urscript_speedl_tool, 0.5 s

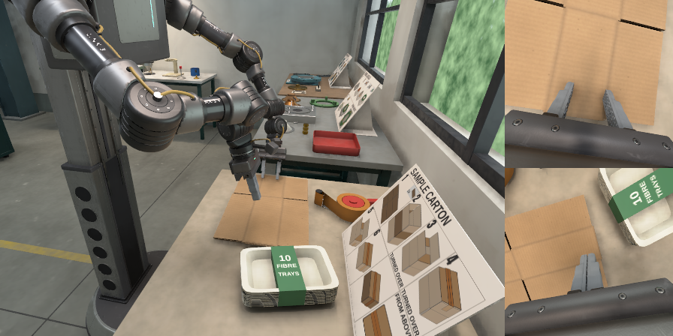R 18 429 685, 28 95 -11, -21 -5 -98, 0. L 83 566 1052, -10 86 -51, -98 0 20, 49. Base. Camera 589, 1 45 89, 100 -2 0

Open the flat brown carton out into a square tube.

speedl(in_tool([-0.019, 0.043, 0.030, 0.02, 0.03, 0.01]), a=5) # right
rq_move(243) # right
speedl(in_tool([0.049, 0.024, 0.027, -0.02, -0.01, 0.02]), a=5) # left
rq_move(141) # left
set_base([0.000, 0.000, 0.000])
